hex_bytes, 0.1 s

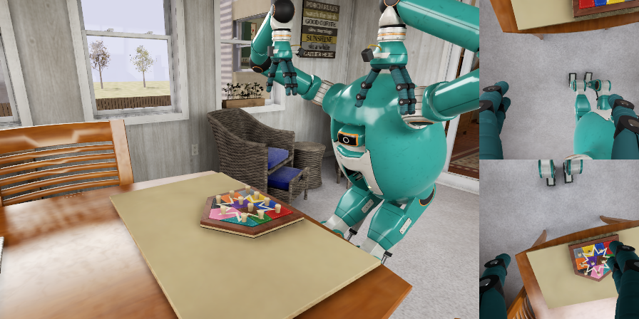R 132 61 993, 0 100 0, 38 0 -92, 126, tips 0 -75 146, 12 74 147, -12 74 147. L 356 84 742, 0 100 0, -39 0 92, 126, tips 0 75 145, 12 -74 147, -12 -74 147. Base. Camera 403, 0 29 96, 100 0 0

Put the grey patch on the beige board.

7FF8008008007FF8000008008008008008008008008008007FF7FF7FF8007FF801000800800800800800800800800800800800800
